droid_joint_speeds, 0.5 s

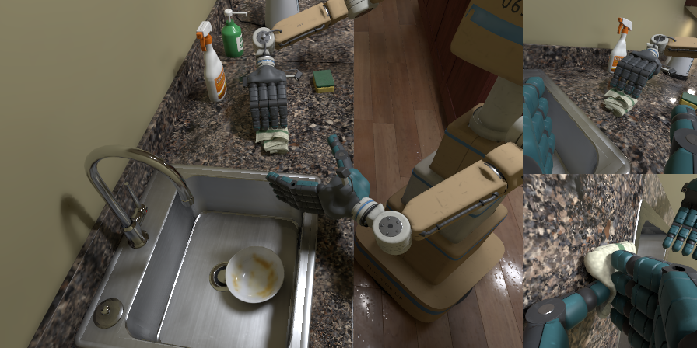R joints 9 47 64 -75 70 90, 525 -429 917, 46 69 -56, 30 47 83, 0, tips 0 -14 177, 43 12 183, 14 12 183, -14 12 183, -43 12 183. L joints 48 -4 25 92 -74 -6, 593 -168 990, 0 -99 -11, -97 -2 23, 156, tips 0 97 180, 43 -93 183, 14 -93 183, -14 -93 183, -43 -93 183. Torso joints 640. Camera 974 258 1650, -32 -56 -77, -81 58 -8

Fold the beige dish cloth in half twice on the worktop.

[0.01, -0.01, -0.04, -0.02, 0.01, -0.02, 1.00, 0.000, 0.000, 0.000, 0.000, 0.000, 0.000, 0.000, 0.000, 0.000, 0.000, 0.000, 0.000, 0.000, 0.000, 0.000, 0.00, 0.00, 0.00, 0.00, 0.00, 0.00, 0.00, 0.000, 0.000, 0.000, 0.000, 0.000, 0.000, 0.000, 0.000, 0.000, 0.000, 0.000, 0.000, 0.000, 0.000, 0.000, 0.000]
